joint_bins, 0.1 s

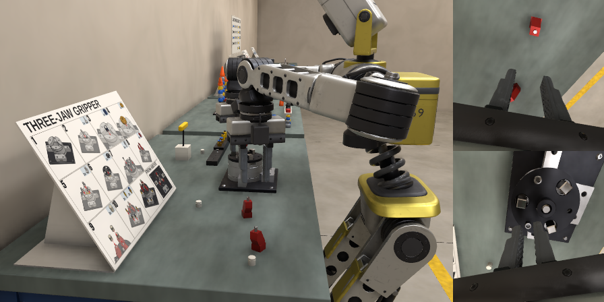R joints 89 12 -81 103 -90 99 157, 363 17 967, 0 0 -100, -92 -40 0, 16. L joints 120 82 -108 134 -79 95 -20, 296 300 980, 0 0 -100, -95 -30 0, 36. Torso joints 380. Base. Camera 242 1135 1257, 13 -96 -26, -99 -13 0

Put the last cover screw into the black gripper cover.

132 131 129 128 132 129 114 46 128 128 128 128 128 128 128 83 127 128 128 128
